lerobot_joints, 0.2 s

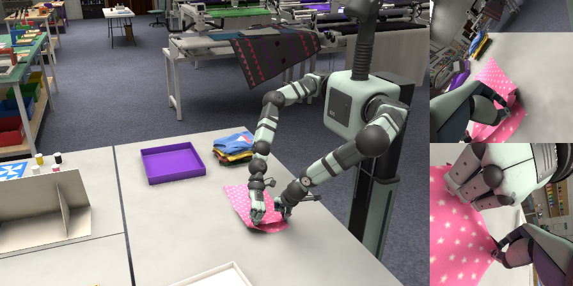R joints 90 -14 41 56 6 -7 -89, 554 167 44, 33 1 -95, 8 100 4, 0, tips 13 34 103, 14 46 105, 6 38 54, -9 35 49. L joints 102 43 37 101 14 -20 -117, 433 169 41, 0 2 -100, -4 100 2, 0, tips 13 -33 103, 14 -45 103, 6 -38 53, -8 -36 47. Torso joints 780. Base. Camera 989 1164 893, -26 -86 -44, -95 30 -3
{"right_j1.pos": 89.8, "right_j2.pos": -14.5, "right_j3.pos": 41.1, "right_j4.pos": 55.9, "right_j5.pos": 5.6, "right_j6.pos": -6.5, "right_j7.pos": -89.1, "right_grip.pos": 0, "right_thumb_x.pos": 13.0, "right_thumb_y.pos": 33.5, "right_thumb_z.pos": 103.2, "right_index_x.pos": 13.7, "right_index_y.pos": 46.1, "right_index_z.pos": 104.6, "right_middle_x.pos": 5.6, "right_middle_y.pos": 37.6, "right_middle_z.pos": 54.5, "right_ring_x.pos": -9.0, "right_ring_y.pos": 35.1, "right_ring_z.pos": 48.5, "left_j1.pos": 102.3, "left_j2.pos": 42.7, "left_j3.pos": 37.4, "left_j4.pos": 101.1, "left_j5.pos": 13.8, "left_j6.pos": -19.7, "left_j7.pos": -117.4, "left_grip.pos": 0, "left_thumb_x.pos": 13.5, "left_thumb_y.pos": -33.3, "left_thumb_z.pos": 102.9, "left_index_x.pos": 14.2, "left_index_y.pos": -45.5, "left_index_z.pos": 103.5, "left_middle_x.pos": 5.7, "left_middle_y.pos": -37.7, "left_middle_z.pos": 52.6, "left_ring_x.pos": -8.3, "left_ring_y.pos": -35.8, "left_ring_z.pos": 47.3, "t1.pos": 780.2, "forward.pos": 0.0, "left.pos": 0.0, "turn_left.pos": 0.0}

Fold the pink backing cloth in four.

{"right_j1.pos": 92.4, "right_j2.pos": -10.4, "right_j3.pos": 45.3, "right_j4.pos": 61.0, "right_j5.pos": 7.1, "right_j6.pos": -6.5, "right_j7.pos": -90.7, "right_grip.pos": 0, "right_thumb_x.pos": 13.2, "right_thumb_y.pos": 36.1, "right_thumb_z.pos": 102.3, "right_index_x.pos": 14.0, "right_index_y.pos": 43.7, "right_index_z.pos": 103.4, "right_middle_x.pos": 5.6, "right_middle_y.pos": 37.7, "right_middle_z.pos": 54.0, "right_ring_x.pos": -9.1, "right_ring_y.pos": 35.1, "right_ring_z.pos": 48.6, "left_j1.pos": 105.8, "left_j2.pos": 42.2, "left_j3.pos": 38.1, "left_j4.pos": 103.8, "left_j5.pos": 16.2, "left_j6.pos": -19.3, "left_j7.pos": -115.1, "left_grip.pos": 0, "left_thumb_x.pos": 14.5, "left_thumb_y.pos": -41.4, "left_thumb_z.pos": 99.6, "left_index_x.pos": 15.4, "left_index_y.pos": -37.5, "left_index_z.pos": 100.3, "left_middle_x.pos": 5.7, "left_middle_y.pos": -37.7, "left_middle_z.pos": 52.5, "left_ring_x.pos": -8.2, "left_ring_y.pos": -35.1, "left_ring_z.pos": 48.0, "t1.pos": 778.4, "forward.pos": 0.0, "left.pos": -0.1, "turn_left.pos": 0.0}
